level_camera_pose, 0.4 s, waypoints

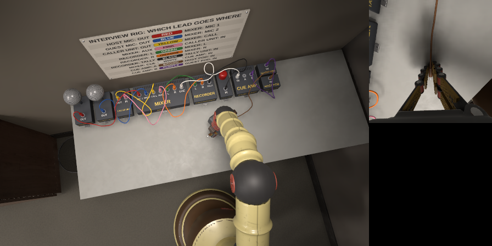R 136 1273 228, -6 100 -5, 62 0 -78, 10. Base. Camera 1294, -1 98 21, 100 1 0
R534818307494600495562500422010 B500500500

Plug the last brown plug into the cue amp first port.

R537796312498595531578521442000
